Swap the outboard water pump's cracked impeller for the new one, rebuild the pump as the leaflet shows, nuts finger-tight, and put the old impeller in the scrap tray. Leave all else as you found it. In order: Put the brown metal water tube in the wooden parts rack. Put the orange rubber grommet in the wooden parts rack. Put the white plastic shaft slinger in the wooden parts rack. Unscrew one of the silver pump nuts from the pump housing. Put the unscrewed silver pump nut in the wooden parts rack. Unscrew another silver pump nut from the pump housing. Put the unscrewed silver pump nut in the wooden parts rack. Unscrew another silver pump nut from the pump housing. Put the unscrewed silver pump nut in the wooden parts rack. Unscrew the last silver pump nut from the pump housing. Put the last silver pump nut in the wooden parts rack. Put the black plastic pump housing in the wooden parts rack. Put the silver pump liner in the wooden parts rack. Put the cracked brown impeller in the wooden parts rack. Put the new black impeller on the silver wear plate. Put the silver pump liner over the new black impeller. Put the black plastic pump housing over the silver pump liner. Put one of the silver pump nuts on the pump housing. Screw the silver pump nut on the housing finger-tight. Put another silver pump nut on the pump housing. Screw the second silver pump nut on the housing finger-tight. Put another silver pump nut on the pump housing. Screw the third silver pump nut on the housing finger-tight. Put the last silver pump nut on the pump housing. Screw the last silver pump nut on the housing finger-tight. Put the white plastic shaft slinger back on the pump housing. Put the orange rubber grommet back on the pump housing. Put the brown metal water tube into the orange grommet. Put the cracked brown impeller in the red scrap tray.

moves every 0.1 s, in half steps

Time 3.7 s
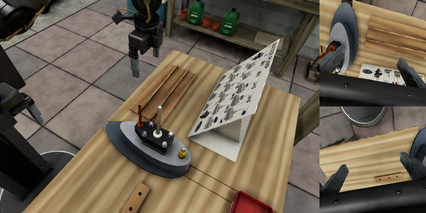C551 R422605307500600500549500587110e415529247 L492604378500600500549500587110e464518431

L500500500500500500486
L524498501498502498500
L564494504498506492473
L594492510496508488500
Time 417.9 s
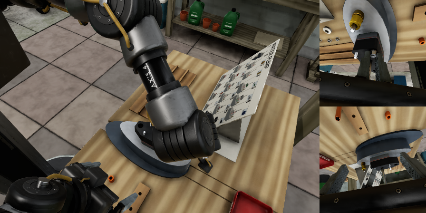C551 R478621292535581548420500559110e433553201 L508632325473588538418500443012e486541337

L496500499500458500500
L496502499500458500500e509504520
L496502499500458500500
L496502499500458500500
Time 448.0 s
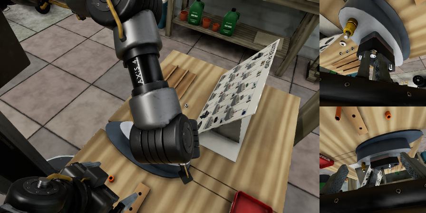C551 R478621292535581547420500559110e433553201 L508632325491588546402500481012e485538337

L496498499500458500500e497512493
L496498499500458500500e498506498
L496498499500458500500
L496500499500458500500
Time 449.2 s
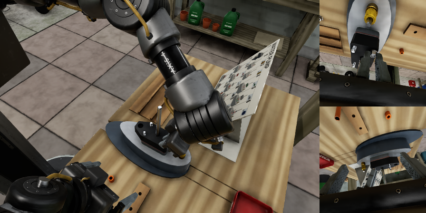C551 R478621292535581547420500559110e433553201 L507632324458588521454500411012e490542345

L499500496500458500500
L499500496500458500500
L498500498500458500500e520498556
L498500498500458500500
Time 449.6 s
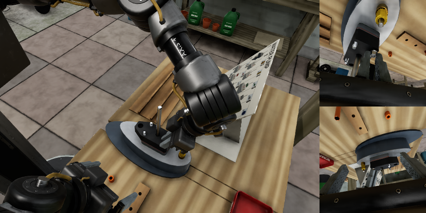C551 R478621292535581547420500559110e433553201 L507632324454588508482500402012e495542355

L498500498500462500500
L498500498500474502500
hold
hold
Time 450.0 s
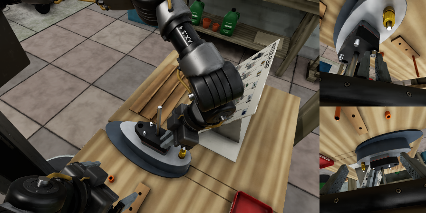C551 R478621292535581547420500559110e433553201 L507632324453588500501500400012e497543363

L498500498500500500515
L498500498500500500510
hold
hold
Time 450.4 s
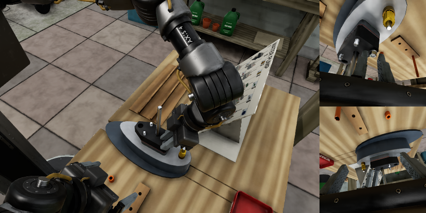C551 R478621292535581547420500559110e433553201 L507632324453588500501500400022e497543363

L500500500500504500500
L500500502500518500500
L499500504500532500500
L500498502500540500500
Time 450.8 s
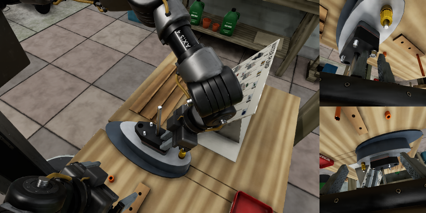C551 R478621292535581547420500559110e433553201 L507632324453588505490500401022e496543358

L500498500500542500500
L500498500500542498500
L500500502500542498500
L501500504500542500500
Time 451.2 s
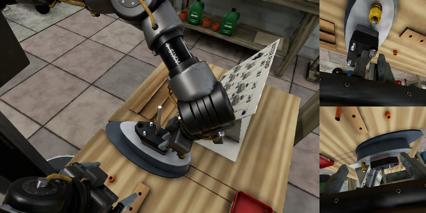C551 R478621292535581547420500559110e433553201 L507632324457588518461500408022e491540348

L501500504500542500500
L502500502500544500500
L502500502500544500500
L502500502500542500500
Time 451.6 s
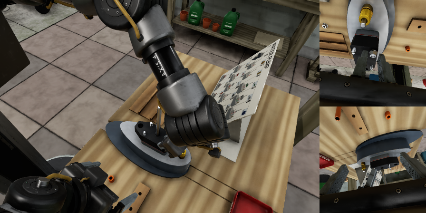C551 R478621292535581547420500559110e433553201 L508632325464588530435500424022e487539340

L502500502500542500500
L502500502500542500500
L502498500500542500500
L502498500500542498500
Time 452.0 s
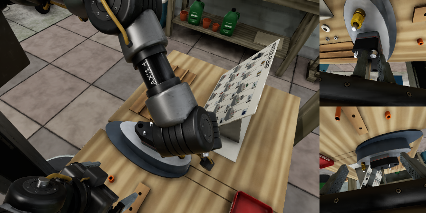C551 R478621292535581547420500559110e433553201 L508632325474588539416499446022e485538336

L500500500500542498500
L500500502500542500500
L502500502500542500500e496492497
L502498502500542500500
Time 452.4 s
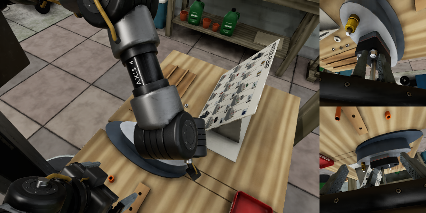C551 R478621292535581547420500559110e433554201 L508632325488588545404500474022e483535335

L502498500500540500500e499488504
L502498500500542500500
L500500500500542500500e505492507
L500500500500542500500
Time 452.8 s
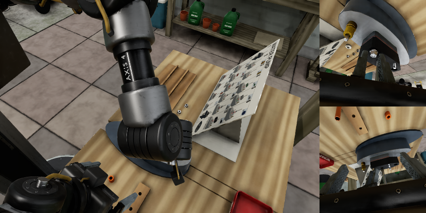C551 R478621292535581547420500559110e433554201 L509632325501588547400500503022e483532336

L500500498500542500500
L500502498500542500500e504492511
L500500498500542500500
L502500500500542500500
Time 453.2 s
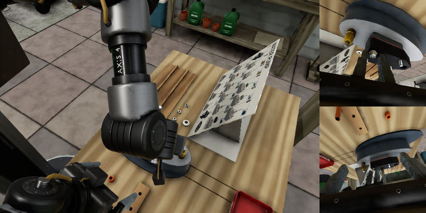C551 R478621292535581547420500559110e433553201 L509632325515588544405500532022e484530338

L504500501500540500500
L502500500500526500500
hold
hold
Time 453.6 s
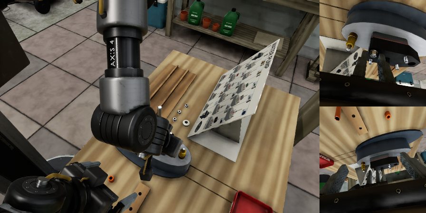C551 R478621292535581547420500559110e433553201 L509632325523588541413500549022e484527339

hold
L498500500500500500478
hold
hold
hold
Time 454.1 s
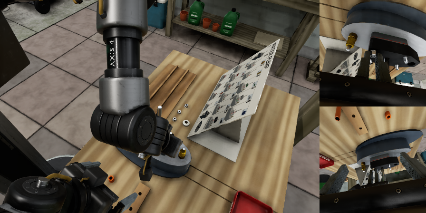C551 R478621292535581547420500559110e433553201 L509632325523588541413500549012e484527339

hold
hold
L500500500500490500500
L500500502500474500500
L500500502500462500500
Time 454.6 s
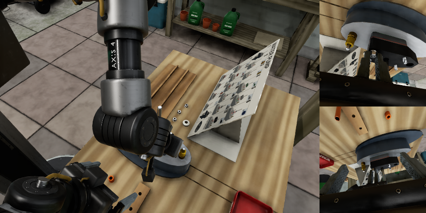C551 R478621292535581547420500559110e433553201 L509632325520588543409500542012e484528338

L498500502500458500500
L498500502500458500500
L498498502500460498500
L498498502500460498500
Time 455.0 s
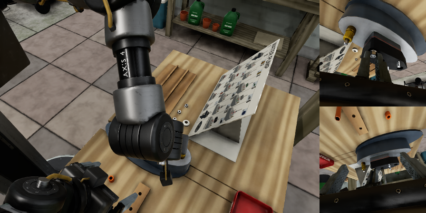C551 R478621292535581547420500559110e433553201 L509632325506588547401500514012e485533337

L496498501500458500500
L496498499500458500500
L498500500500458500500
L496500499500458500500e499516496
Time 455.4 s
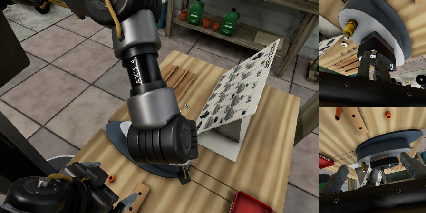C551 R478621292535581547420500559110e433553201 L508632325492588546401500484012e485537337

L496500499500458498500
L496500499500458498500e500508498
L496500499500458500500
L498500500500458500500
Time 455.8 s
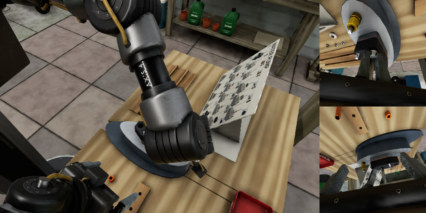C551 R478621292535581547420500559110e433553201 L508632325479588542410500456012e485540336

L496500499500458500500e503506507
L496500499500458500500
L496500499500458500500
L498500500500460500500e511502520
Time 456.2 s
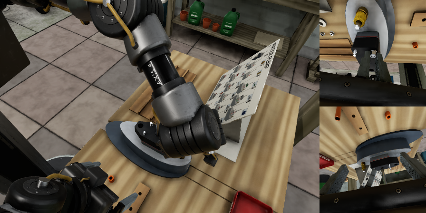C551 R478621292535581547420500559110e433553201 L508632325468588534428500431012e487541338

L496500499500460500500
L496500499500458500500
L496500499500458500500e519498537
L496500497500458500500
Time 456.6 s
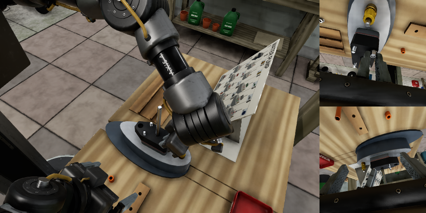C551 R478621292535581547420500559110e433553201 L508632324459588523451500413012e490542344

L498500498500458500500
L498500498500458500500
L499500496500458500500e520500552
L499500496500458502500
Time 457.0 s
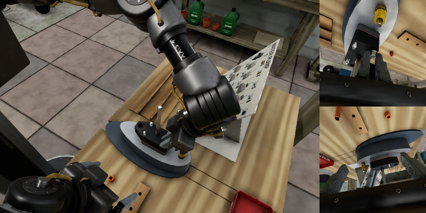C551 R478621292535581547420500559110e433553201 L507632324455588510479500402012e494542354

L499500496500458500500
L499500496500466500500
hold
L498500498
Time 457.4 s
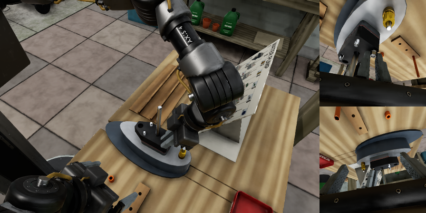C551 R478621292535581547420500559110e433553201 L507632324453588500501500400012e497543363

hold
hold
L498500498498500500514
L498500498498500500510
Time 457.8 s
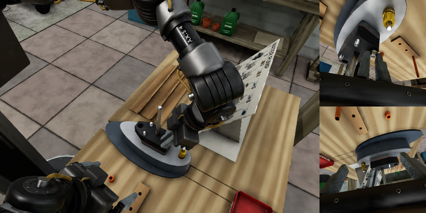C551 R478621292535581547420500559110e433553201 L507632324453589500501500400012e497543363

hold
hold
hold
hold
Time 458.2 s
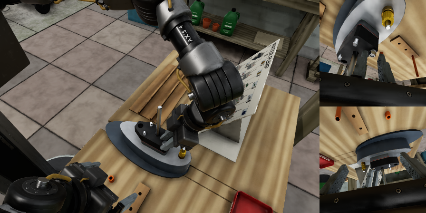C551 R478621292535581547420500559110e433553201 L507632323453588499501500400022e497543364

L500500500500502500500
L500500500500516500500
L500500502502532500500
L500500502502542500500
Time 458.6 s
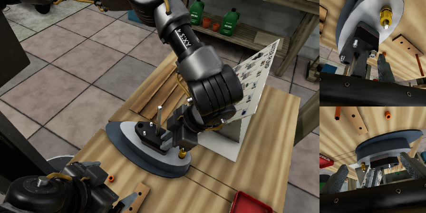C551 R478621292535581547420500559110e433553201 L507632324453588504490500400022e496543358

L500500500500542500500
L500498500500542500500
L499498504500542500500
L499500504500542500500
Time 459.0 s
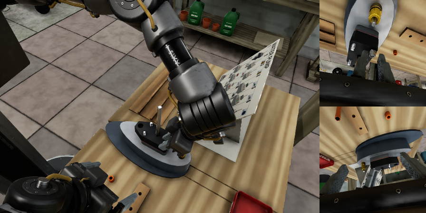C551 R478621292535581547420500559110e433553201 L507632324457588518461500408022e491541347

L502500502500542500500
L502498500500542500500
L500498502500542500500
L499500504500542500500
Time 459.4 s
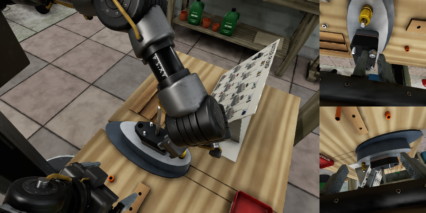C551 R478621292535581547420500559110e433553201 L508632324464588530436500423022e487539340

L499500504500544500500
L501500504500542498500
L502500502500542498500
L502498502500542500500
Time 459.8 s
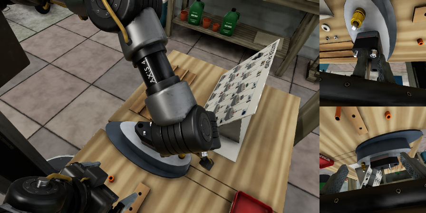C551 R478621292535581547420500559110e433553201 L508632325475588539416500446022e485537337

L502498500500542500500
L502500500500542500500
L502500500500542500500e496492497
L502500500500542500500
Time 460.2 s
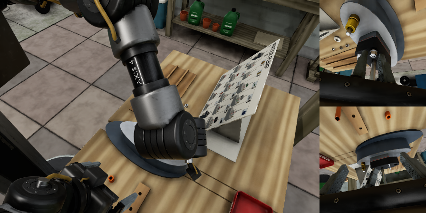C551 R478621292535581547420500559110e433554201 L508632325487588545404500473022e483534335

L500500500500542500500e500490502
L500500500500542500500e503492507
L500500500500542500500
L500500502500542500500
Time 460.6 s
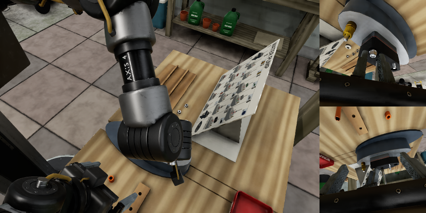C551 R478621292535581547420500559110e433554201 L508632325501588547400500503022e484532336

L500498500500542500500e501482506
L500498500500542500500e506490513
L500500498500540500500
L502500500500542500500
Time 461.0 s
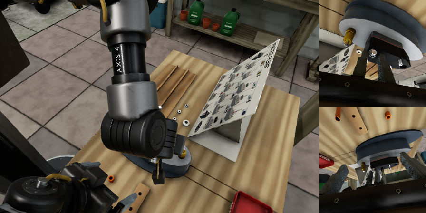C551 R478621292535581547420500559110e433554201 L509632325515588545405500532022e484530338

L502500500500540500500
L500500500500526500500
hold
hold
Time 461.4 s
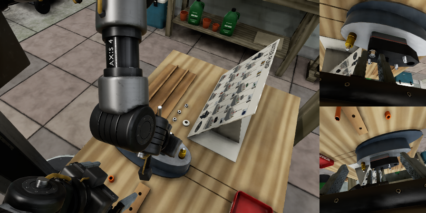C551 R478621292535581547420500559110e433554201 L509632325523588541413500549022e484527339

hold
L500500500500500500478
hold
hold
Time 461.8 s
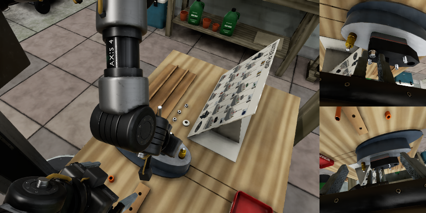C551 R478621292535581547420500559110e433554201 L509632325523588541413500550014e484527339

hold
hold
hold
L498498502500490500500
L498498502500474500500
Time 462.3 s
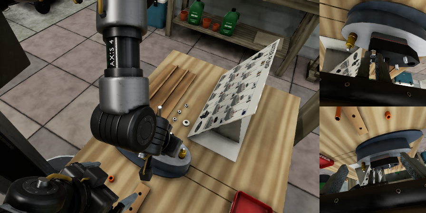C551 R478621292535581547420500559110e433554201 L509632325522588541412500548012e484527338

L496498501500462500500
L496500501500458500500
L496500501500458500500
L496500501500458500500
